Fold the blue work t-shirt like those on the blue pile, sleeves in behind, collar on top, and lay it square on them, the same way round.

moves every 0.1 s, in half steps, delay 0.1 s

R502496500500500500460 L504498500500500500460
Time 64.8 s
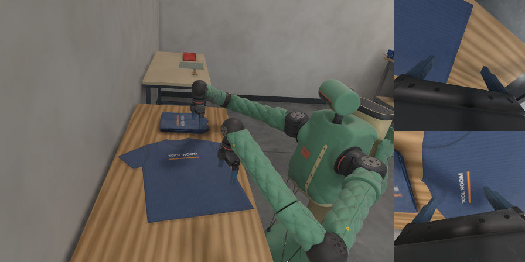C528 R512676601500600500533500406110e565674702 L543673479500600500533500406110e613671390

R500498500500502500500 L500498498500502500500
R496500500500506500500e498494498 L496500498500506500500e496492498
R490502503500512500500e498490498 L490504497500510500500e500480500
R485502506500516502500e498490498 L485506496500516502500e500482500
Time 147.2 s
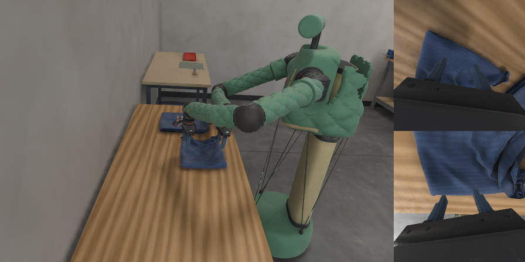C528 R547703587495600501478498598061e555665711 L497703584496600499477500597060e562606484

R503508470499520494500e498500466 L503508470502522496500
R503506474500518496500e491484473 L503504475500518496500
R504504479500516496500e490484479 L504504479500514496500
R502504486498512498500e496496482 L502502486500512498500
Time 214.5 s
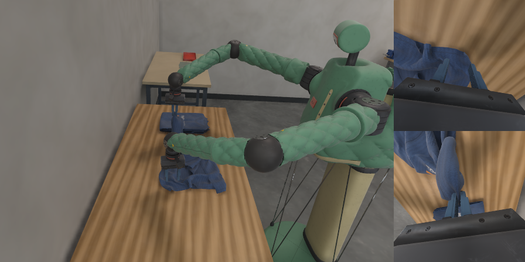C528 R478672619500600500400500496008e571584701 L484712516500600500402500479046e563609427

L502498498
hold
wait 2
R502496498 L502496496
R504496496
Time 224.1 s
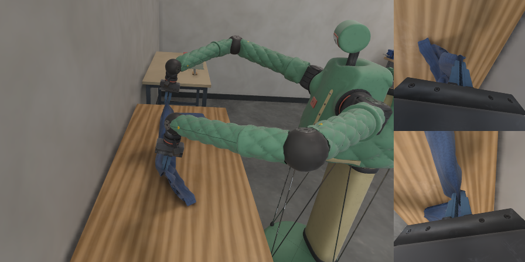C528 R464650616482598499402482496008e571577699 L475667481478598499403478495003e583587402

R478454498499500510500 L478430466499502512500e508484495
R478452498499500510500 L474428469499502512500e504482500
R478452498499500510500 L475428471499502512500
R474450499499500512500 L473426473499502512500
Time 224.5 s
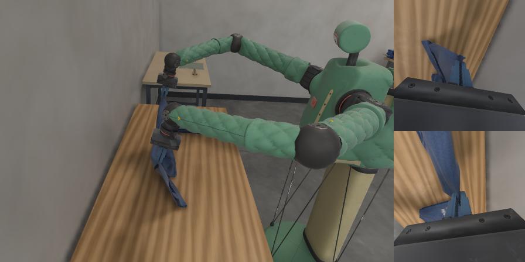C528 R458640616475597499403475496008e571574698 L469652475470595499405470496003e587582399

R474450499501500512500e485488475 L471428475499500512500
R474450499501500512500e483486474 L470428479499500512500
R474448497499500512500e483492476 L470426481499500512500
R474446497499500512500e483490474 L468426483499500512500
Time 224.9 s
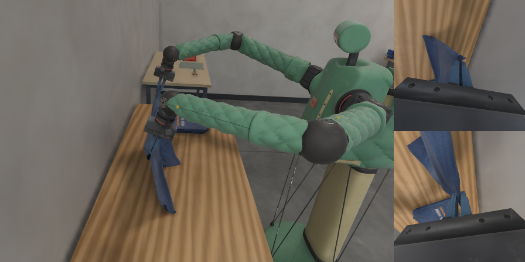C528 R453631615468595499405468496008e571569696 L463639471463593499407463497003e588578398

R472444499499500512500 L466426486497500512500
R470442499500500514500 L467424490497500512500
R470442499500500514500 L465428490499500510500e479484526
R470440499500500514500 L463426492499500512500e477482529
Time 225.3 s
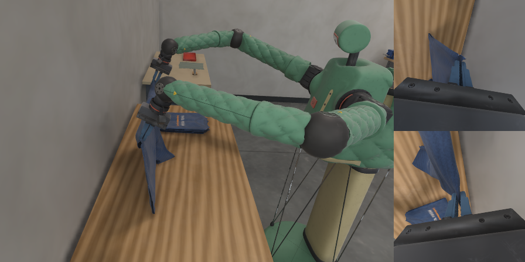C528 R446620615459591498409459496008e570566694 L455624468456590498410456497003e588574400

R470440499500500514500 L463428494499500512500e475482531
R470442499500500514500 L465432496499500512500
R474444497499500512500 L465434496499498512500
R474446499499500512500 L467438496499498510500
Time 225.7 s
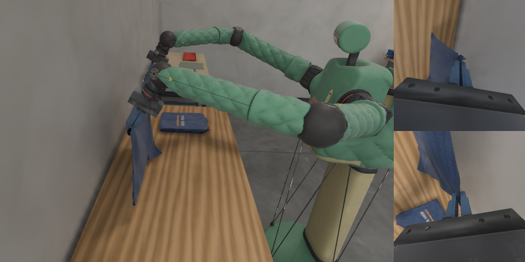C528 R438607614450587498413450496008e570563691 L446609467448585498415448497003e586569403

R476450501499500512500 L472448497499500510500
R478454500501500510500 L472450497499500510500
R480456500501500510500 L475454497499500508500e475492531
R482460498499500510500 L478456498499500508500
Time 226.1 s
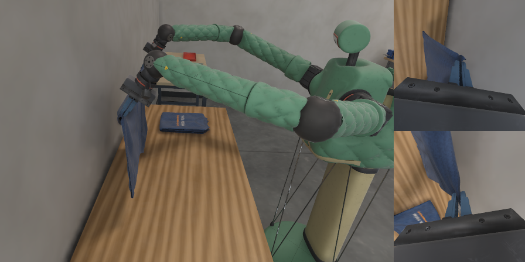C528 R434599614445583498417445496008e569560689 L440600466444583498417444497003e584566407

R484464500499500508500 L482462500499500508500
R484466500501500508500 L482464500
R488470499501500508500 L486470498501500506500
R490474501 L488474497
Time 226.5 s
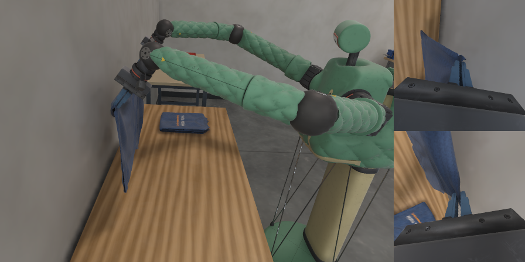C528 R430593614440580497420440496008e568559687 L436593466440580498420440497003e582564409

R492478501498502504500 L492478499498500504500
R496482500e483500474 L494480501498500504500
R500488502500500504500
hold
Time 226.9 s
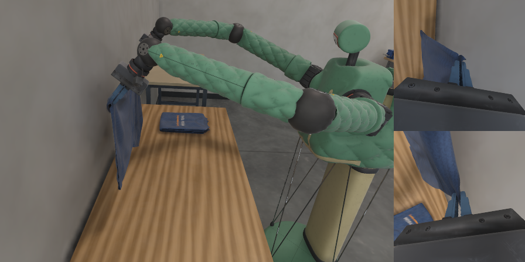C528 R428590614438579497421438496008e568557686 L434590466438579498421438498003e582564410

hold
L502496500
R502498500
hold
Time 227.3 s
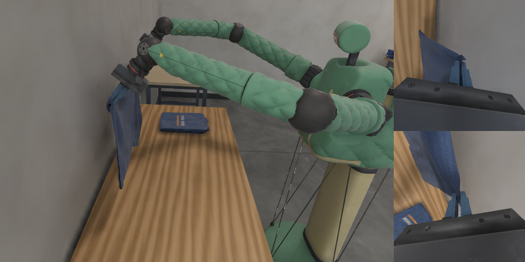C528 R428590614438579497422438496008e568557686 L434590466438579498421438498003e582564410

hold
hold
hold
hold
hold
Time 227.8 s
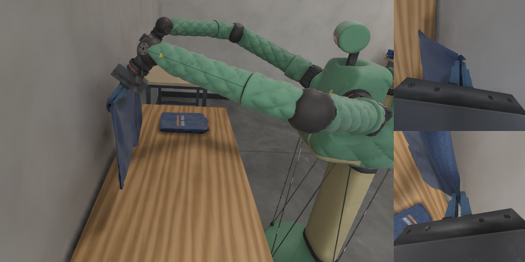C528 R428590613438579497422438496008e568557686 L434590466438579498421438498003e582564410

hold
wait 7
R504506502 L506502495500498500500
R506518501500502498500 L507508491
R506532501 L509522493
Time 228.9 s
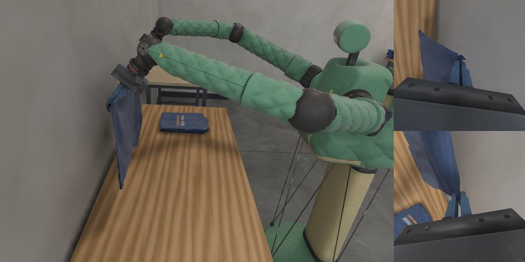C528 R428591614438579497421438496008e568558687 L434591465439579497421438497003e582564409

R506540501 L512534499500500498500e489518507
R510552503500500498500 L518548500e488522503
R517560504 L526552501500500498500e494526497
R529570505502500498500 L538560500e499532488
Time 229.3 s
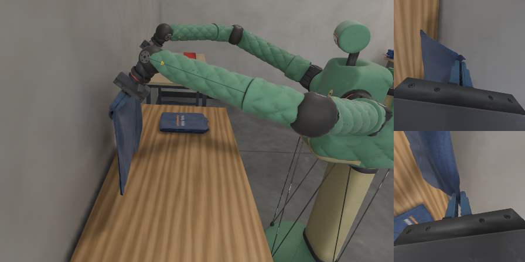C528 R430603613440580497420440497008e568562689 L437601465440580497420439497003e584567406

R539570504502500498500 L549562503502500498500e500532486
R547564503500500498500 L559558502502500496500e508530481
R555562504500500496500 L565554503500500496500e510526481
R561560505 L573552502500500496500e515526476
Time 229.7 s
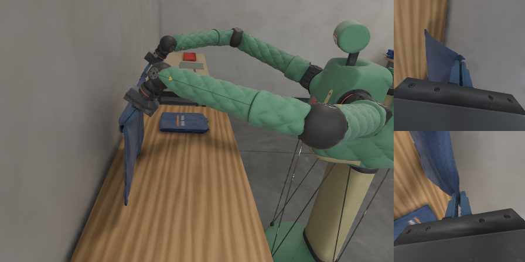C528 R439618614441581498419441497008e571567695 L448615465441581497419441497003e590571399

R563554505500500496500 L575546504e517524476
R567552505 L577544504500500496500e518522478
R569550505502500496500 L579544505e520520478
R571548506502500496500 L583544505502500496500e522520478
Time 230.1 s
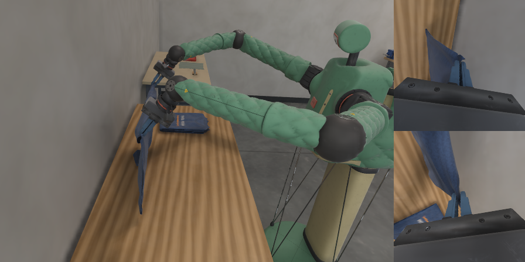C528 R450628614443582497418443497008e576570703 L462623466443582497418443497003e597575391

R571546506 L583542505502500496500
R573548506500500496500 L585542503499500494500
R573548504499500494500e507518513 L583544503499500494500
R571550504501502494500 L581548505
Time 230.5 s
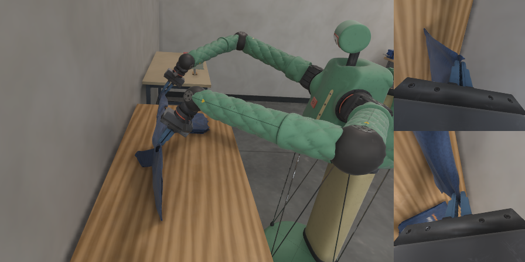C528 R467640615445584497416445497008e582573710 L481634467445584498416445497003e606579384

R567548505502500496500 L579548505500500496500e518522484
R567552505501500494500 L579552503499500494500e520518484
R567554505499500494500 L577552504501500494500e519520486
R565556505499500494500 L577554504501500494500e519524486
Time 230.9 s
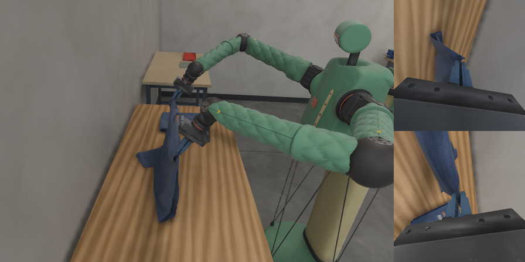C528 R480651615448586498414448497008e586577715 L497645468448585498415448496003e613583378

R565556505 L577556506499500494500e515524488
R563556503502500496500 L575558504499500494500e515524488
R563558503501500494500 L575560504501500494500
R561556503499500494500 L571560504501500494500
